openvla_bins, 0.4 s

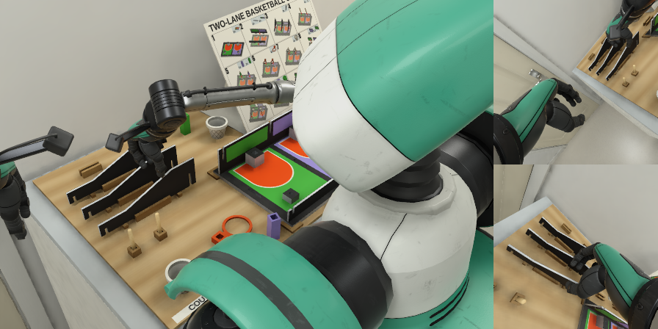R -192 3 942, 11 72 69, -70 -44 57, 34, tips 15 21 124, 24 70 125, 6 71 125, -10 40 66, -21 39 60. L -321 79 649, 0 78 62, 41 57 -71, 24, tips 15 -27 124, 24 -67 125, 6 -66 125, -10 -40 66, -22 -40 59. Base. Camera 707, 0 -78 -62

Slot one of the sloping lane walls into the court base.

128 134 133 128 128 128 64 128 132 127 128 124 127 128 124 127 128 128 127 128 128 127 128 128 128 128 128 128 65 128 128 128 128 128 128 128 128 128 128 128 128 128 128 128 128 128 128
